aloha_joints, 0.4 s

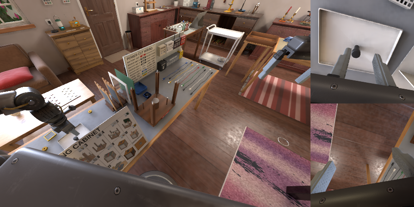R joints 142 33 -132 89 -84 42 132, 519 -361 1233, 0 0 -100, 0 100 0, 110. L joints 104 91 -125 118 -71 -10 -86, 289 547 869, 0 0 -100, -37 -93 0, 42. Torso joints 764. Base. Head 12 50. Camera 125 16 1455, 63 13 -77, 21 -98 0
[1.807, 1.595, -2.188, 2.067, -1.231, -0.183, -1.504, 0.39, 2.486, 0.579, -2.309, 1.558, -1.462, 0.728, 2.305, 1.00, 0.764, 0.000, 0.000, 0.000, 0.207, 0.874]

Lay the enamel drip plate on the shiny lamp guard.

[1.760, 1.649, -2.214, 2.026, -1.160, -0.207, -1.616, 0.39, 2.487, 0.580, -2.309, 1.560, -1.462, 0.727, 2.306, 1.00, 0.764, 0.000, 0.000, 0.000, 0.206, 0.874]
